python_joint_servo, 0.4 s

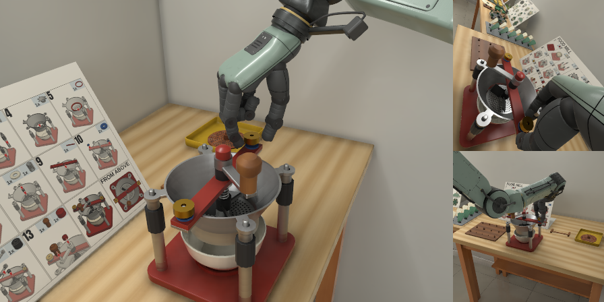R joints 14 32 65 35 -85 -72, 704 -27 186, 0 -1 -100, 52 85 -1, 18, tips 20 30 148, 20 82 150, 8 53 89, -13 48 80. Torso joints 840. Base. Camera 387 444 482, 54 -68 -50, -79 -61 -2
arm.servo_j([0.238, 0.566, 1.129, 0.605, -1.485, -1.253])
arm.gripper.move(0.018)
arm.move_thumb(0.020, 0.030, 0.148)
arm.move_index(0.020, 0.082, 0.150)
arm.move_middle(0.008, 0.053, 0.089)
arm.move_ring(-0.013, 0.048, 0.080)
torso.move(0.840)
base.move(0.000, 0.000, 0.000)

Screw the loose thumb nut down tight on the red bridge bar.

arm.servo_j([0.233, 0.776, 0.746, 0.637, -1.615, -1.709])
arm.move_index(0.021, 0.082, 0.150)
arm.move_middle(0.008, 0.052, 0.090)
